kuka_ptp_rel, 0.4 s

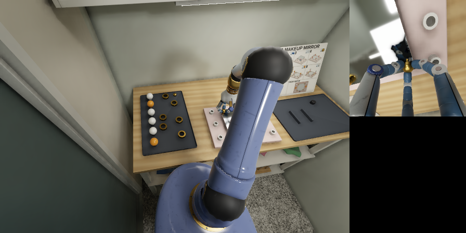R joints 26 35 0 98 0 47 -67, 495 -212 61, 1 0 -100, 75 66 0, 17, tips 0 -16 146, 15 9 146, -14 8 146. Torso joints 531. Base. Camera 13 140 707, 59 -9 -80, -15 -99 0

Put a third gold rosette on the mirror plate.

GRIP(31.2)
SET_thumb({thumb_x 0.0, thumb_y -7.4, thumb_z 0.5})
SET_index({index_x 5.6, index_y 3.6, index_z 0.2})
SET_middle({middle_x -7.2, middle_y 4.9, middle_z 0.4})
